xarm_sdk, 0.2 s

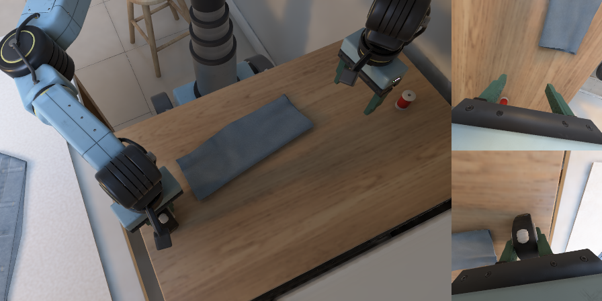R 567 -343 27, -1 0 -100, 27 -96 0, 32. L 525 110 94, -1 0 -100, -99 -13 1, 80. Camera 792 -274 685, -40 14 -90, 42 91 -4
right.set_servo_cartesian([566.7, -343.0, 27.1, 179.9, 0.3, 15.6])
right.set_gripper_position(246)
left.set_servo_cartesian([525.1, 110.3, 94.2, 179.7, 0.1, -82.5])
left.set_gripper_position(619)

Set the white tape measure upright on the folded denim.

right.set_servo_cartesian([566.8, -341.5, 34.9, 179.8, 0.2, 15.7])
right.set_gripper_position(0)
left.set_servo_cartesian([524.9, 110.5, 94.3, 179.7, 0.1, -82.5])
